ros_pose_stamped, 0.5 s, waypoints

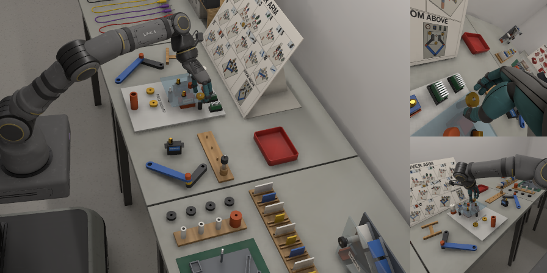R 582 67 65, 1 0 -100, 46 -89 1, 36, tips 12 15 104, 18 63 105, 4 64 105. Camera 353 -1159 1134, 14 69 -71, 99 -16 4
pose: {position: {x: 0.5818, y: 0.0670, z: 0.0653}, orientation: {x: 0.972, y: 0.237, z: 0.003, w: 0.002}}
gripper: {position: 0.0359}
thumb: {thumb_x: 0.0120, thumb_y: 0.0149, thumb_z: 0.1041}
index: {index_x: 0.0178, index_y: 0.0633, index_z: 0.1049}
middle: {middle_x: 0.0037, middle_y: 0.0636, middle_z: 0.1049}

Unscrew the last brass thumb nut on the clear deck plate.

pose: {position: {x: 0.5817, y: 0.0665, z: 0.0652}, orientation: {x: 0.972, y: 0.237, z: 0.003, w: 0.002}}
gripper: {position: 0.0256}
thumb: {thumb_x: 0.0131, thumb_y: 0.0199, thumb_z: 0.1041}
index: {index_x: 0.0178, index_y: 0.0574, index_z: 0.1049}
middle: {middle_x: 0.0037, middle_y: 0.0577, middle_z: 0.1049}
